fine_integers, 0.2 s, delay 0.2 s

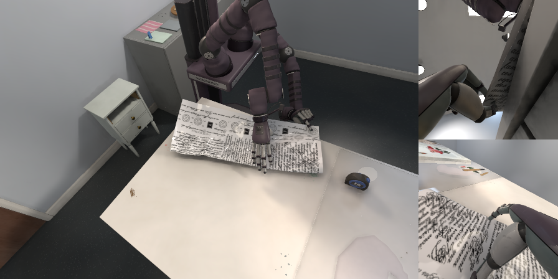R 542 -485 933, 31 6 -95, 33 -94 5, 114, tips 18 -43 127, 22 115 139, 4 171 116, -18 161 111, -41 136 96. L 656 -275 910, 78 -62 5, 8 2 -100, 0, tips 15 -30 141, 15 -44 142, 7 -37 66, -9 -36 58, -23 -35 52. Camera 664 -994 1754, -40 42 -81, 83 53 -13
54238,-48464,93341,-30517,-5267,-5029,11420,1757,-4321,12679,2169,11530,13931,417,17075,11601,-1813,16129,11056,-4111,13586,9622,65650,-27464,90977,-7261,16450,-16692,0,1469,-3004,14051,1515,-4392,14184,712,-3726,6629,-907,-3575,5790,-2275,-3511,5192

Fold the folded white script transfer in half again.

59368,-45813,94050,-30394,-5627,-4988,11420,1738,-4333,12673,2163,11509,13937,418,17075,11604,-1814,16090,11091,-4149,13631,9614,65646,-27473,90932,-7264,16459,-16692,0,1590,-4423,13652,1747,-3062,13580,705,-3715,6590,-906,-3686,5788,-2350,-3619,5190
